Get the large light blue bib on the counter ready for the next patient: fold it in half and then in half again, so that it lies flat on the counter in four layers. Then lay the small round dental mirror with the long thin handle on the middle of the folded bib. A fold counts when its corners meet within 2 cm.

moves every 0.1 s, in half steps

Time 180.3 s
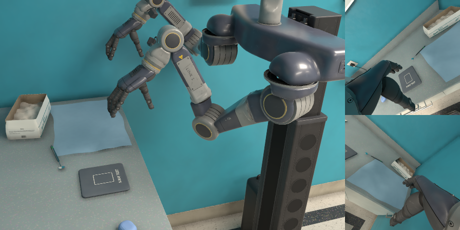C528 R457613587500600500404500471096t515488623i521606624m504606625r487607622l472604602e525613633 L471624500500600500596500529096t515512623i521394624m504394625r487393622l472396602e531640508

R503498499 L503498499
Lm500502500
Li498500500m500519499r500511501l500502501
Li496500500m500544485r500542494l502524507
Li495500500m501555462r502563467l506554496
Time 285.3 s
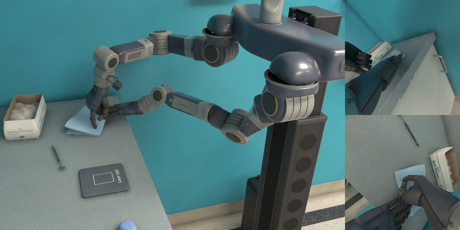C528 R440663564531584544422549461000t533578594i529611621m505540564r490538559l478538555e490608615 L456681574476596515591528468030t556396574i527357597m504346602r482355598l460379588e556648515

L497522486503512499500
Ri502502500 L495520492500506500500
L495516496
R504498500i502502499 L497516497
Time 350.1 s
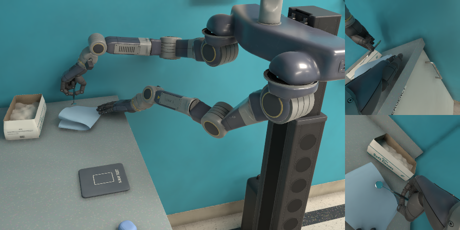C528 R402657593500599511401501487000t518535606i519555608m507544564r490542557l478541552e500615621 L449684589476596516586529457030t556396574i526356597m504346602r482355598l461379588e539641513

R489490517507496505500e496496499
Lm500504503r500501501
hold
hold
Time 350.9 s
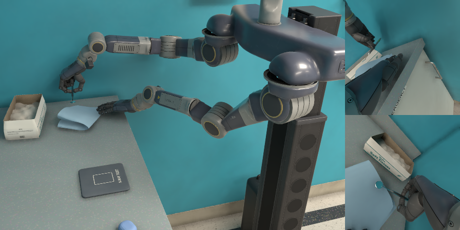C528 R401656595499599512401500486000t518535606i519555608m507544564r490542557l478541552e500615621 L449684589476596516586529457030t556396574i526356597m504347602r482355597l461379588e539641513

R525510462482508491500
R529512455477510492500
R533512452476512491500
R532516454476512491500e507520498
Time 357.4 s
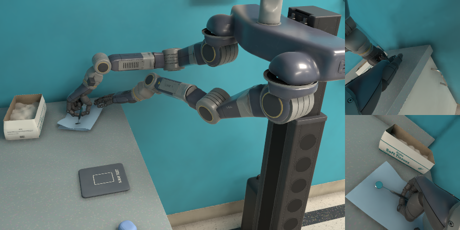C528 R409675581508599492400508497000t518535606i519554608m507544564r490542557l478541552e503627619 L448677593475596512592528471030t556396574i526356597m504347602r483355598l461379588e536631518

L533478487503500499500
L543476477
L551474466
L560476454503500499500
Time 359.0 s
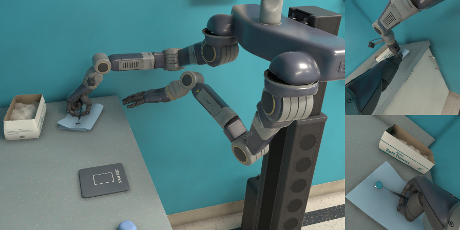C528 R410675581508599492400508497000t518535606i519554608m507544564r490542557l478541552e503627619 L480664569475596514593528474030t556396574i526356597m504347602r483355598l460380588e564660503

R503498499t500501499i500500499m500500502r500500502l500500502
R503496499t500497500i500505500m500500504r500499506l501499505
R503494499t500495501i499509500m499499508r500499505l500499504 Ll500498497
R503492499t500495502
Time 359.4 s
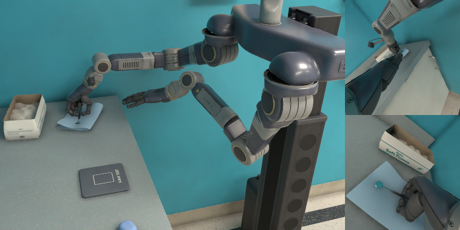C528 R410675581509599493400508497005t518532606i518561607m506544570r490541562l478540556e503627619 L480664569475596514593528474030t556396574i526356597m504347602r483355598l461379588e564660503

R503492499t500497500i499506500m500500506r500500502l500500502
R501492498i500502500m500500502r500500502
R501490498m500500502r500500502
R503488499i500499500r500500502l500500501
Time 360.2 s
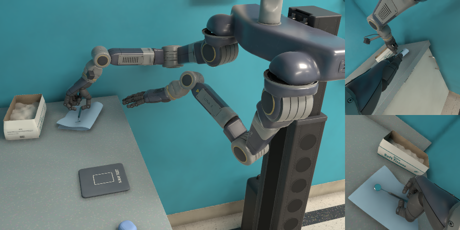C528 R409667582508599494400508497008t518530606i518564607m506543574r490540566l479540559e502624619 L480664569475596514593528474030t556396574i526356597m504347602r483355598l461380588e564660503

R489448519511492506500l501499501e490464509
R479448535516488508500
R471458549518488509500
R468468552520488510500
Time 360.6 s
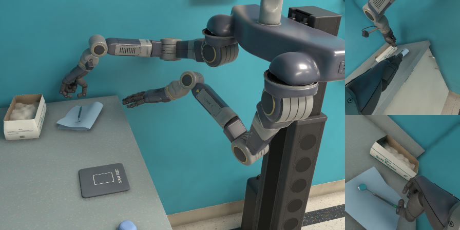C528 R403658591502600506401503489008t518530606i518564607m506543574r490540566l479539560e500617621 L480664569475596514593528474030t556396574i526356597m504347602r483355598l461380588e564660503

R473476543518490509500
R483482530512494507500
R492490516
R499496504
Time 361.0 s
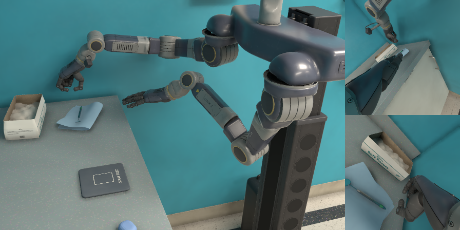C528 R399655597498599513401500486008t518530606i518564607m506543574r490540566l479539560e499615621 L480664569475596514593528474030t556396574i526356597m504347602r483355598l461379588e564660503

hold
R503498497502500501500
hold
hold
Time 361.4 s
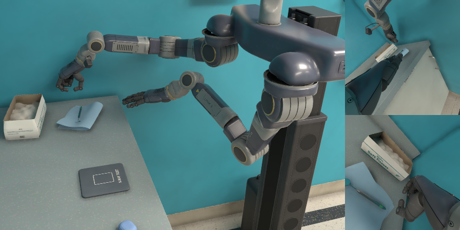C528 R399655597498599514401500486008t518530606i518564607m506543574r490540566l479539560e499615621 L480664569475596514593528474030t556396574i526356597m504347602r483355598l461379588e564660503

L474502495498502499500
R503498499 L441506491
L419508489499502497500
L411510488499504497500
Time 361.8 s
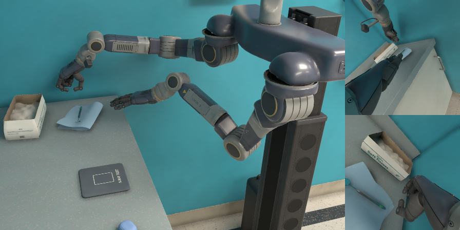C528 R399655597498599514401500486008t518530606i518564607m506543574r490540566l479539560e499615621 L466666567477596513593526472030t556396574i526356597m504347602r483355598l461379588e557657505

L407508487499504497500
L409510488500504500500
L423514489500504500500
L441524491l500501501
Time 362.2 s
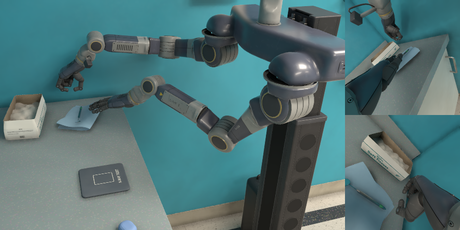C528 R399655597498599514401500486008t518530606i518564607m506543574r490540566l479539560e499615621 L447669565479597513592524469030t556396574i526356597m504347602r483355598l461379588e545650508

L465536496l499498497
L486546497e495498496
L499544497e503504497
L503536499
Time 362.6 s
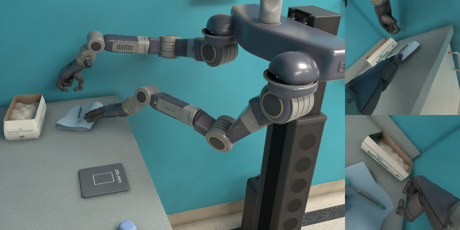C528 R399655597498599514401500486008t518530606i518564607m506543574r490540566l479539560e499615621 L444679564479597513592524469030t556396574i526356597m504347602r483355598l460379588e543650507

L503532499
L503528499l500498497
L503516499
R503498499
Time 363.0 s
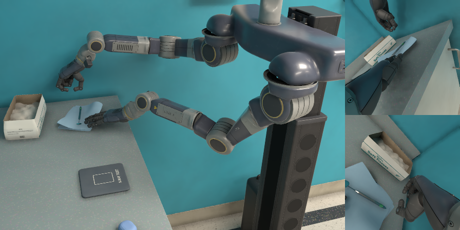C528 R399655597498599514401500486008t518530606i518564607m506543574r490540566l479539560e499615621 L443683565478597513592525469030t556396574i526356597m504346601r483354597l461380588e543651506

hold
Lm500501502r499501501
R504500495498500499500 L503502499
R513510481492500497500e502504501
R522520463487502495500 Lm500502503r500502502
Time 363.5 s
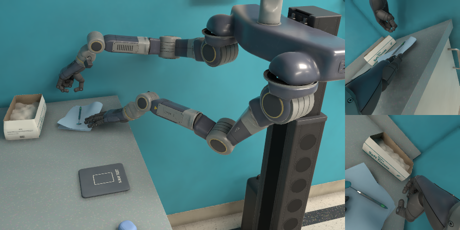C528 R400656595499599512401501486008t518530606i518564607m506543574r490540566l479539560e499615621 L443683565478597513592525469031t556396574i526356597m504345600r482354596l461380588e543651505

R528528453484504492500 Lm500503503
R531534452484506492500 L503500497499500497500m500502502
R525540460487504495500 Lm501503503r500502502
R518544475491502497500 L503502499r500502503
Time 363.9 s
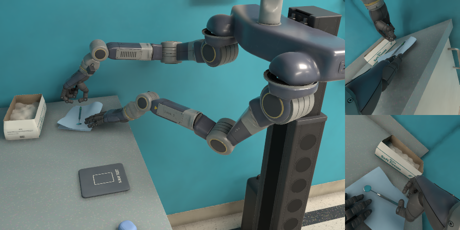C528 R406664585504600500401504489008t518530606i518564607m506543574r490540566l479539560e501621620 L443683564478597513592525469031t556396574i526356597m504346601r482355597l461380588e543651505

R511542487494500498500e506520496 Lm500503503
R507538492496500499500 Lm500503503
R503532497 Lm500503503
R503528499
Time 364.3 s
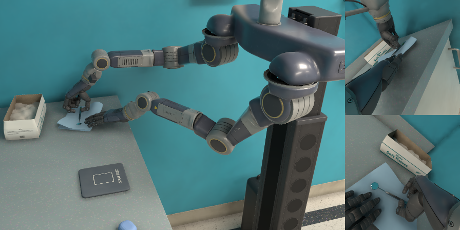C528 R408673583506600497401505489008t518530606i518564607m506543574r490540566l479539560e503626619 L443683564478597513592525469030t556396574i526356597m505346601r482355597l461380588e543651506

R503514499 Lm500503503
R503504497
Lm500503504
hold
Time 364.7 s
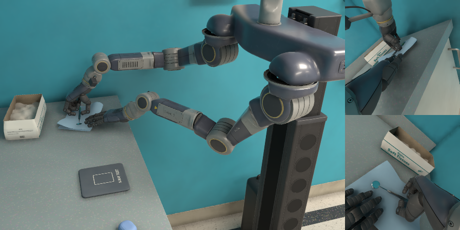C528 R408675583506600497401505489008t518530606i518564607m506543574r490540566l479539560e503627619 L443683564478597513592525469030t556396574i526356597m505346601r482355597l461379588e543651506

Lr499503502
hold
Rt500505500i500495500
hold
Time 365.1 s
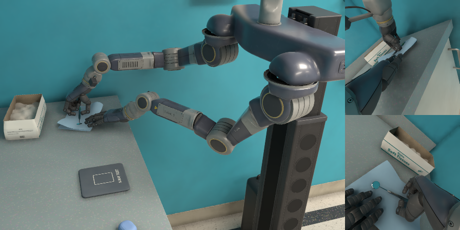C528 R408675583506600497401505489007t518531606i518563608m506543574r490540566l479539560e503627619 L443683565477597513592526469030t556396574i526356597m504346602r482356597l461379588e543651506

hold
Ri501495500
Rt500501500
Rt500501500i501495500 Lr500501503
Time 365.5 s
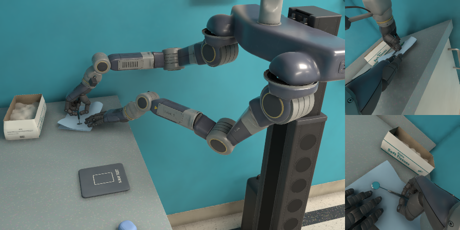C528 R408675583506600497401505489000t518535606i519557608m506543574r490540566l479539560e503627619 L443683565477597513592526469030t556396574i526356597m504346602r482356597l461379588e543651505

Rt500498500i500499500
Rt500502498i500497498m500500498r500500499l500501499
Rt500504498i500496498m500500497r500500497l500500497 Ll500501501
Rm500500497l501500497 Lm500504503r501502501l499498497
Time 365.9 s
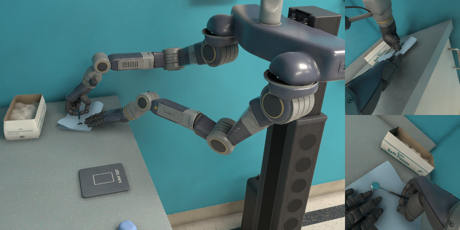C528 R408675583506600497401505489000t518535605i519555608m506543573r490540565l479539559e503627619 L443683565477597513592526469030t556396574i526356597m504346602r482355598l461380588e543651505

Rm500500497r500500497l501500497
Ri501496498m500500497r500500497l501501497 Ll499497496
Rm500500497 Lr500502501
Rm500500497r500500497l500500498 Lm500503503r500502501
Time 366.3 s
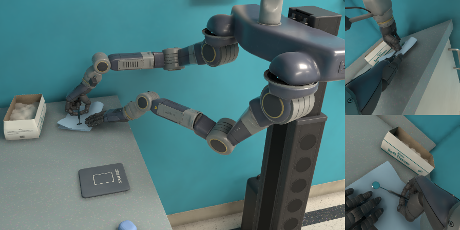C528 R408675583506600497401505489000t518536606i519555608m506544569r490540561l479540555e503627619 L443683564477596513592526469029t556396574i526356597m504348603r483357600l460380589e543651505

Lr500502500
R500498500t500504499m500500497r500501498l500501498 Lm500501502
Lr500500496
Lr499499496
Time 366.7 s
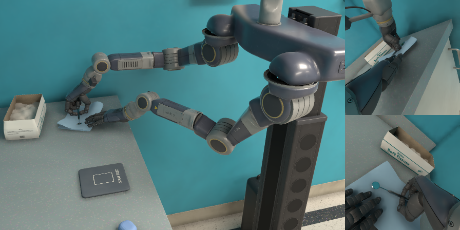C528 R407675583506600497401505489000t517536606i519555608m506544566r490540559l479541553e503627619 L443683565477597513592526469030t556396574i526356597m504347602r483356597l460380589e543651505

Rm500501499r500501499 Lr500501499
Lr500499500
Lr500499502
R503496499r499501499 Lm500503504r500500502
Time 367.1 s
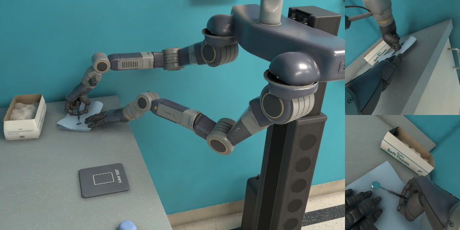C528 R408675583506600497401505489000t517536606i519555608m506545565r490541558l479541552e503627619 L443683564478597513592525469030t556396574i526356597m504346601r482355596l460380589e543651505

R503492499497500501500 Lm500503505r500502504
R501488498494502500500 Lr500501501
R501488496492506499500
R499490491492512499500 Lr500500501
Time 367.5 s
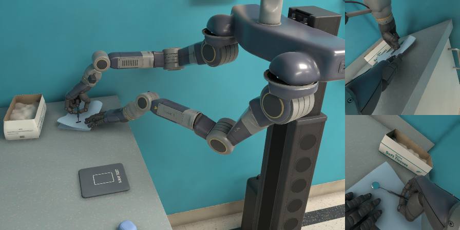C528 R407673583506600492400505492000t517536606i519555608m506545565r490542557l479541552e503627619 L443683564478597513592525469030t556396574i526356597m504346602r482355597l460380588e543651505

R496494488494516500500 Lm500504504
R495498485497518501500 Lr500501502
R495500485500518500500 Lr500501500
R498504489503514499500e489496494 Lr500499499
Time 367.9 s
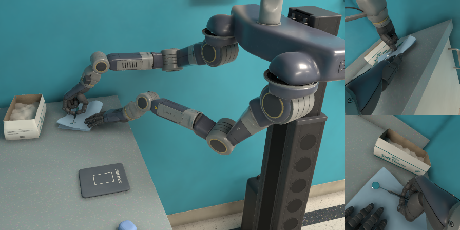C528 R406673580505599489400505505000t517536606i519555608m506545565r490542557l479541552e501627617 L443683564477597513592525469030t556396574i526356597m504346602r482355597l460380588e543651505

R498508493504508500500e491494497 Lr500501500
R500508496506504500500 Lr500501501
R503508499506502500500
R503504499
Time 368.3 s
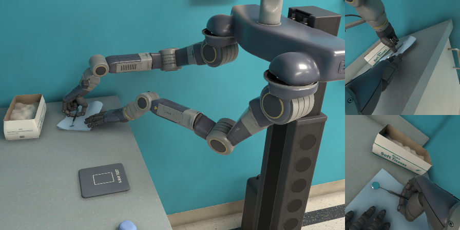C528 R406675579505600493400505508000t517536606i519555608m506545565r490542557l479541552e500627617 L443683564478597513592525469030t556396574i526356597m504346602r482355597l460379588e543651506

Lm500504504l500498497
L503498499r500501501
L503494499
L503488499m500504504
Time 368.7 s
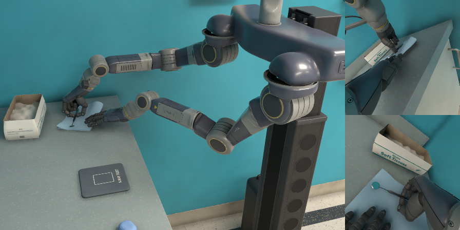C528 R405675579505600493400505508000t517536606i519555608m506545565r490542557l479541552e500627617 L443682564478597513592525469030t556396574i526356597m504347603r482355598l461380588e543651506

L503482499
L503476499
L504472500m500499499
L511468498m500497497
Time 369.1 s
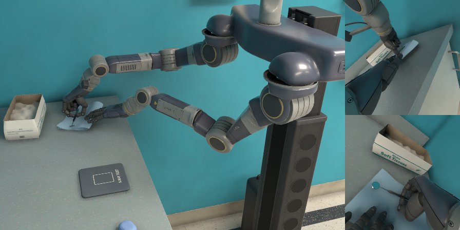C528 R405675579505600493400505508000t517536606i519555608m506545565r490542557l479541552e500627617 L444678564479597513592524469029t556396574i526356597m504350605r482356598l461380588e543650507

L521462495
L535466492m500498498
L552474487
L570478483
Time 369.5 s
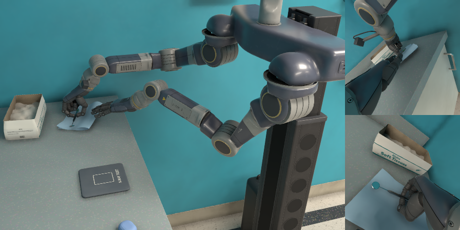C528 R405675579505600493400505508000t517536606i519555608m506545565r490542557l479541552e500627617 L453671562479597513592524469030t556396574i526356597m504347602r482356598l461380588e548653506

L584476480
L594476477500498500500
L596476476e554528475
L594476477
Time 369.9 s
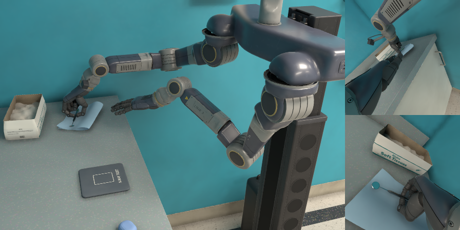C528 R405675579505600493400505508000t517536606i519555608m506545565r490542557l479541552e500627617 L473666558478597513592525470030t556396574i526356597m504347602r482356598l461379588e559661500

L587478479
L573482482498498499500
L559484485e508514477
L535490492e497508484
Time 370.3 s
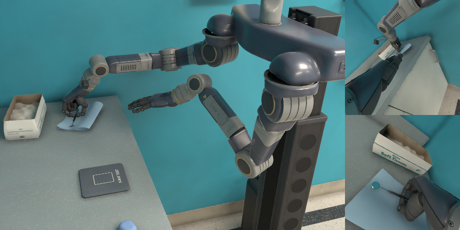C528 R406675579505600493400505508000t517536606i519555608m506545565r490542557l479541552e500627617 L488662554478597512592525471030t556396574i526356597m504347602r482356598l461379588e565665494

hold
L503500499
hold
hold
Rt500502499i500498499m500500501r500500501l500500501
